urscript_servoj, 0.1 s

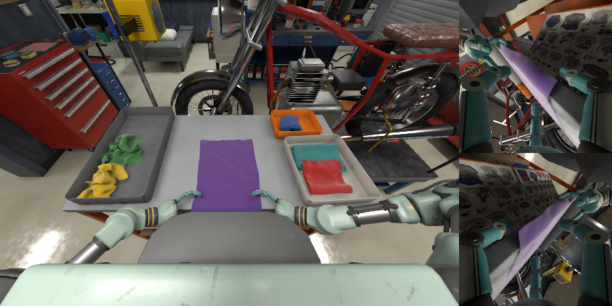R joints 60 60 -125 128 114 21 -82, 292 -97 888, 29 83 -47, 15 44 88, 90, tips 0 -52 147, 46 26 147, -46 27 146. L joints -18 44 -17 127 91 -50 -41, 293 119 885, 31 -83 -47, -16 44 -88, 90, tips 0 53 147, 46 -27 147, -46 -26 147. Torso joints 458. Base. Head 0 52. Camera 98 0 1487, 61 0 -79, 0 -100 0
servoj([1.0392, 1.0418, -2.1776, 2.2375, 1.9826, 0.3644, -1.4319]) # right
rq_move(94) # right
set_thumb([0.000, -0.052, 0.147]) # right
set_index([0.046, 0.026, 0.147]) # right
set_middle([-0.046, 0.027, 0.146]) # right
servoj([-0.3212, 0.7725, -0.3027, 2.2129, 1.5895, -0.8654, -0.7196]) # left
rq_move(94) # left
set_thumb([0.000, 0.053, 0.147]) # left
set_index([0.046, -0.027, 0.147]) # left
set_middle([-0.046, -0.026, 0.147]) # left
set_torso([0.458])
set_base([0.000, 0.000, 0.0000])
set_head([0.0000, 0.9067])

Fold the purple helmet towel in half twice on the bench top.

servoj([1.0500, 1.0367, -2.1880, 2.2446, 1.9972, 0.3742, -1.4469]) # right
rq_move(95) # right
set_thumb([0.000, -0.053, 0.147]) # right
set_index([0.046, 0.027, 0.147]) # right
set_middle([-0.046, 0.027, 0.147]) # right
servoj([-0.3236, 0.7727, -0.3021, 2.2220, 1.5805, -0.8665, -0.7079]) # left
rq_move(95) # left
set_middle([-0.046, -0.027, 0.147]) # left
set_head([-0.0010, 0.9068])
